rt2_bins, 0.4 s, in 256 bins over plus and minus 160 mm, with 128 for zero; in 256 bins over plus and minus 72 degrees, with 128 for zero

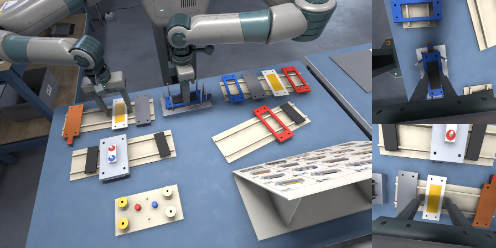R 436 -307 26, 0 0 -100, -2 -100 0, 76. L 446 -48 49, 0 0 -100, 100 2 0, 35. Base. Camera 954 -119 603, -56 7 -82, 20 98 -5

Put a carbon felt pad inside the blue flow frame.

0 128 129 128 128 128 128 156 128 128 128 128 128 128 155 128 128 128
